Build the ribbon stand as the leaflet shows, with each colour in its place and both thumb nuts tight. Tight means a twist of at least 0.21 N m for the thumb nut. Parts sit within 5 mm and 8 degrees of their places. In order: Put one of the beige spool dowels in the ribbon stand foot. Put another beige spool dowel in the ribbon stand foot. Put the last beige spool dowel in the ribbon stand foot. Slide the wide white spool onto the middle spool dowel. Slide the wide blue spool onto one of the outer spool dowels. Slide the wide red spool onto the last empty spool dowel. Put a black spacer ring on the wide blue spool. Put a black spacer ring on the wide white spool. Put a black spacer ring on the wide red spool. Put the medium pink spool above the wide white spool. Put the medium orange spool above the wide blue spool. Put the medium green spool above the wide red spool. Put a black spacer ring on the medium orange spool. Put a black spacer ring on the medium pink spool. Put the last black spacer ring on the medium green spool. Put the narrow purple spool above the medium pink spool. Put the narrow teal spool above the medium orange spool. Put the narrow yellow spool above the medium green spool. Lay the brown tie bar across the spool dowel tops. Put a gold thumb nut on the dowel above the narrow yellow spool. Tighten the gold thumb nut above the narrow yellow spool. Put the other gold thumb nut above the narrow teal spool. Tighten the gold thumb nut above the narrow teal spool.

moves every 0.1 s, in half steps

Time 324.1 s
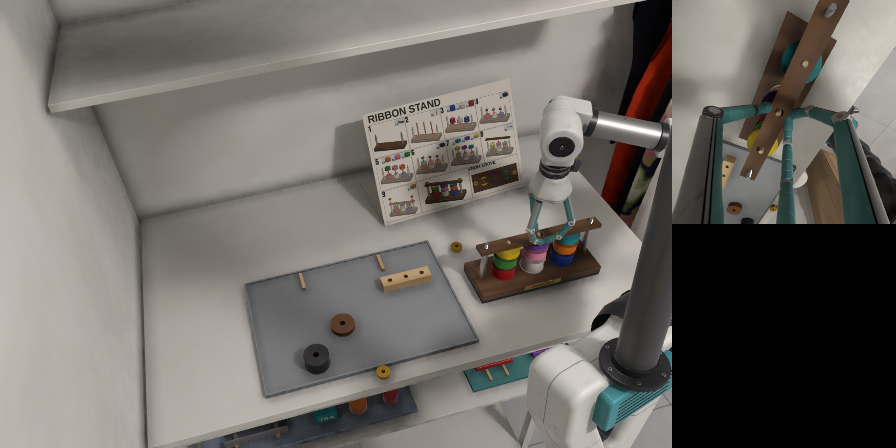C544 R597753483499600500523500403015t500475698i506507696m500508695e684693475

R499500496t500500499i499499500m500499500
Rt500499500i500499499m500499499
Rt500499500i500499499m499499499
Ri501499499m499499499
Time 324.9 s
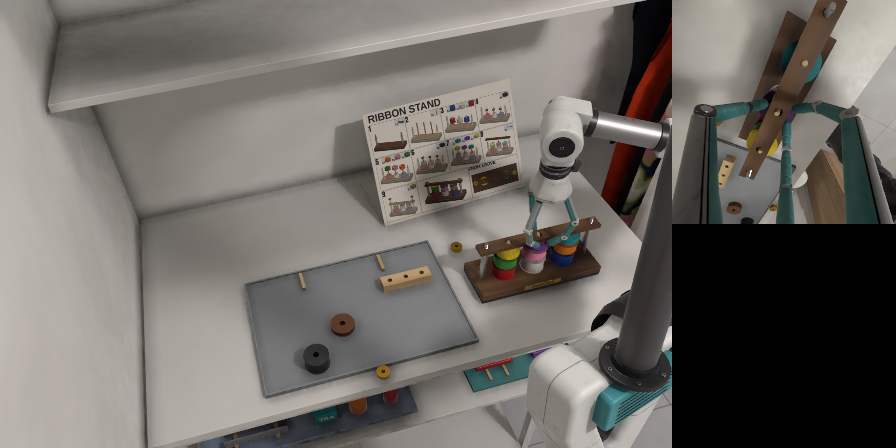C544 R597753483499600500523500403047t500463699i524515698m481514698e684693475

Ri508503501m480506502
R498498498t500501500i499500500m497500500
Rt500505500m505498500
Rt500506500
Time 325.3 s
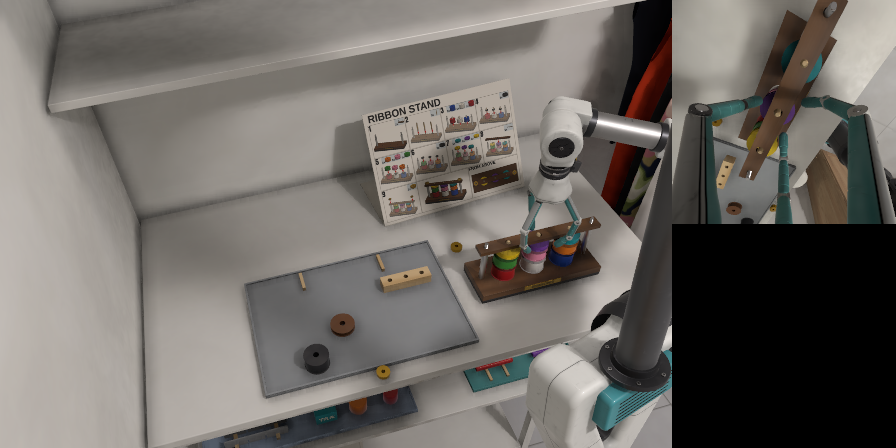C544 R597753483499600499523500403066t500458699i532518699m466519699e684693475

hold
hold
hold
R498494498
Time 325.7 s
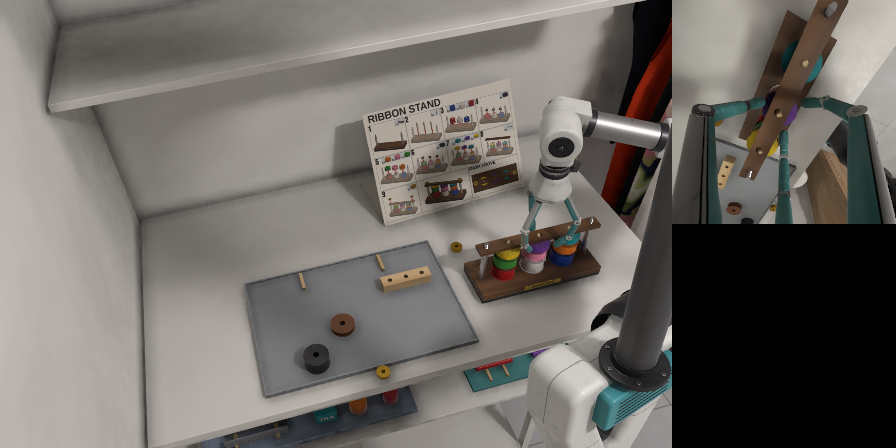C544 R597753483500600499523499403061t500461699i531518699m469518699e684693475

R498486498t500503500i498499500m502499500
R494460501500494500500t500505500i496498500m504498500
R483438507500488502500t500505500i496498500m504498500
R451436526500478502500t500505500i497498500
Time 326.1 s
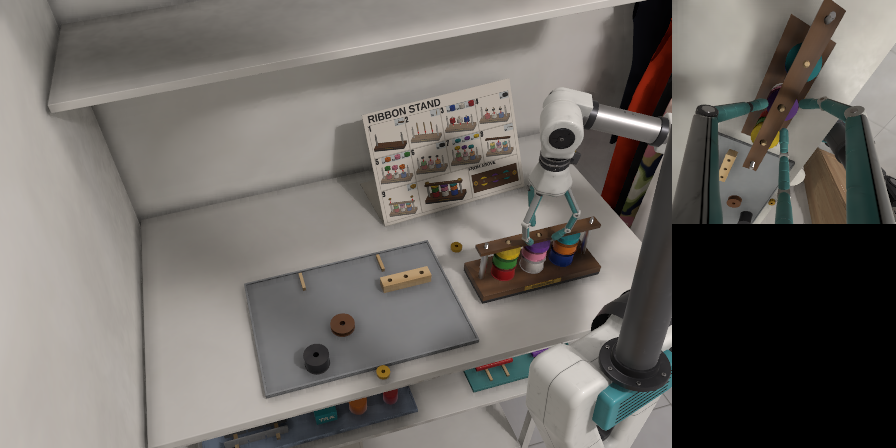C544 R596747484499600499527500404052t500466700i528516699m473516699e682692475

R420454543500468502500i497498500m503498500
R396482559500460500500t500509498i488493497m512493497
R387506566500456500500t500503499i497498499m503498499e398496551
R387526566500456502500t500499501i503502501m496502501e401502544
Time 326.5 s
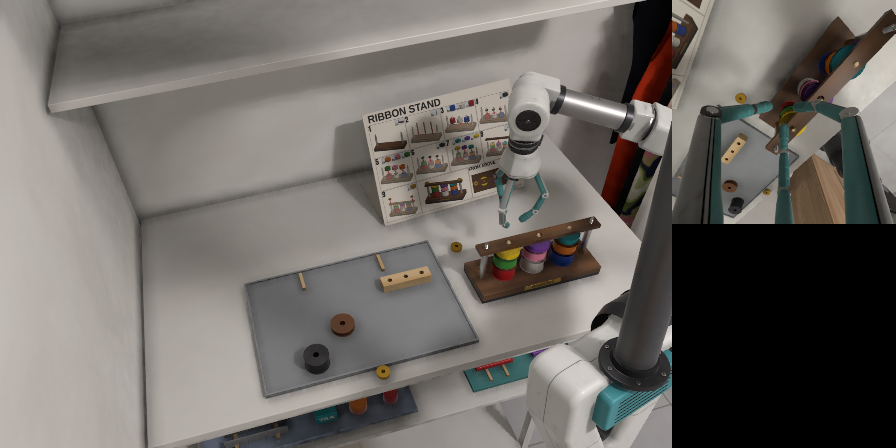C544 R583744492499600498545499410035t500473698i520511697m481511697e667690484

R390542564500456502500i507504502e402508538
R398562560502456502500
R408580551502456502500
R428598538502456502500
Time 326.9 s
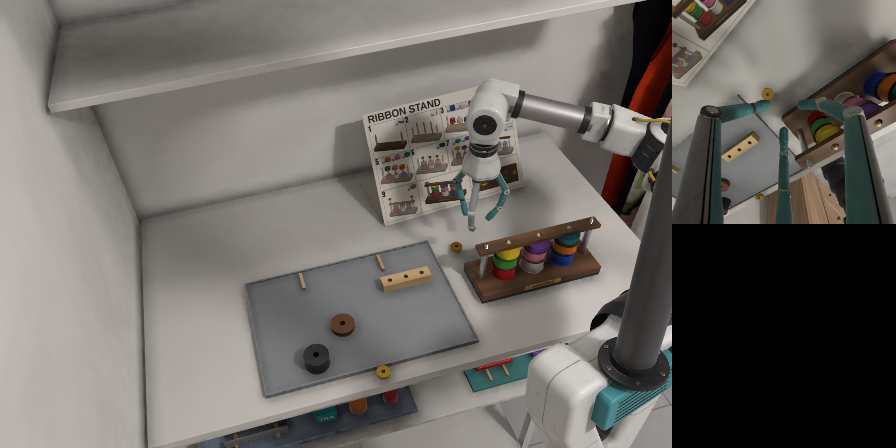C544 R565755503499600497568498427048t500470700i526515699m474515699e651692490

R447608527501460504500
R469602515501468504500
R485586507501478504500
R496558501
